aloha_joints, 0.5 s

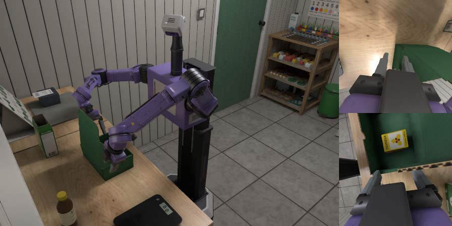R joints 82 45 103 101 -51 -91 -9, 504 -80 85, -1 46 -89, 100 1 -1, 85. L joints 145 21 11 88 17 -63 14, 568 215 132, 9 -39 -92, -2 -92 39, 40. Torso joints 707. Base. Camera 903 1035 904, -53 -67 -52, -79 61 1
[2.535, 0.360, 0.197, 1.544, 0.297, -1.108, 0.249, 0.42, 1.424, 0.783, 1.796, 1.760, -0.898, -1.583, -0.164, 0.91, 0.707, 0.000, 0.000, 0.000]

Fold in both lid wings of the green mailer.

[2.568, 0.261, 0.223, 1.628, 0.286, -1.023, 0.304, 0.43, 1.414, 0.774, 1.787, 1.750, -0.922, -1.576, -0.171, 0.91, 0.706, 0.000, 0.000, 0.000]
